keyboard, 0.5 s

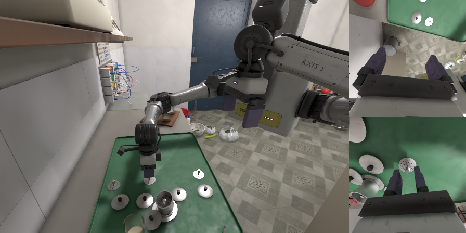R -92 474 484, 0 100 0, -17 0 99, 30. L 178 177 396, 0 100 0, -22 0 98, 94. Base. Camera 1329, 1 43 90, 100 -2 0

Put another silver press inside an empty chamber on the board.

R> f17 s1 x12
